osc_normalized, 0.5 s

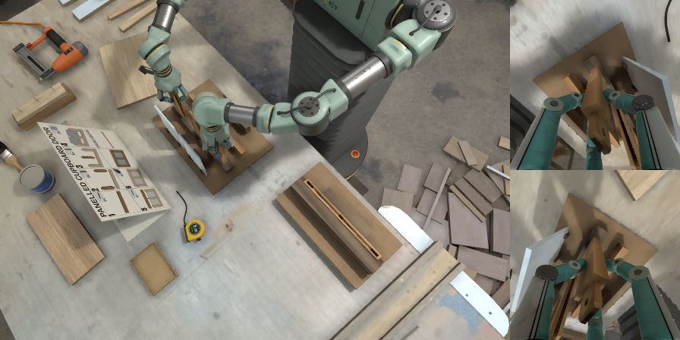R 598 -278 156, 0 0 -100, -100 -2 0, 26, tips 0 -23 147, 18 11 147, -17 11 147. L 589 -20 155, 0 0 -100, 100 3 0, 14, tips 0 22 147, 9 -8 143, -7 -8 143. Base. Camera 743 438 1157, -18 -29 -94, -78 62 -4

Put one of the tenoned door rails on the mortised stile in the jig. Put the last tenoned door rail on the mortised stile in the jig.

[0.000, 0.000, 0.000, 0.000, 0.000, 0.000, 0.72, 0.000, -0.026, -0.005, -0.019, -0.010, -0.004, 0.003, 0.000, -0.002, 0.000, 0.000, 0.000, 0.000, 0.000, 0.000, 1.00, 0.000, 0.000, 0.000, 0.000, 0.000, 0.000, 0.000, 0.000, 0.000, 0.000, 0.000, 0.000]
